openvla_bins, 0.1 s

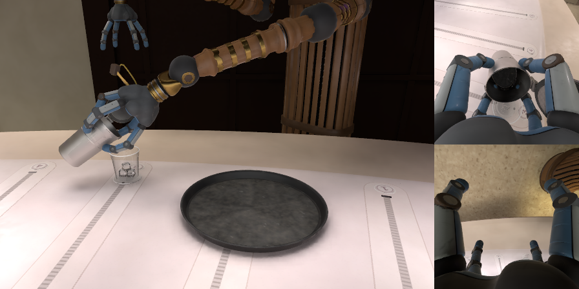R -433 -471 1572, 1 93 36, 66 27 -71, 195, tips 0 -110 179, 109 0 179, 0 109 179, -109 0 179. L -317 -34 905, -82 56 11, -51 -81 29, 76, tips 0 48 178, 49 0 178, 0 -47 178, -47 -1 178. Camera 1442, -1 -93 -36

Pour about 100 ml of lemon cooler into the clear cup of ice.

128 128 128 128 128 128 255 128 128 128 128 128 128 128 128 128 128 128 128 129 128 128 126 126 133 80 128 128 128 128 128 128 128 128 128 128 128 128
